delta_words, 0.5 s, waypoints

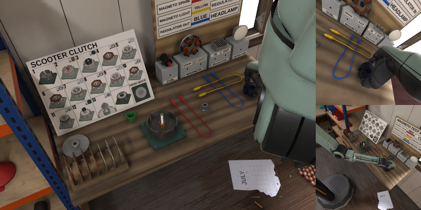R 342 818 861, 0 100 0, -23 0 97, 35, tips 20 19 148, 19 93 150, 8 53 86, -14 48 75. Camera 856, -4 72 69, 100 6 0

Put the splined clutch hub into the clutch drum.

R left 99 up 37 near 47 ccw 11 close 15t502529494i504471494m500500493r500501495
